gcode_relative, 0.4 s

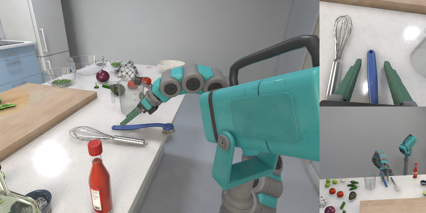R 434 207 955, 48 53 -70, 74 -67 0, 50. Camera -230 435 1332, 79 -44 -42, -48 -88 2

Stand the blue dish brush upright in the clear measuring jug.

G91 G1 X1.6 Y1.5 Z-26.9 A-2.0 B1.4 C0.7 S44.0
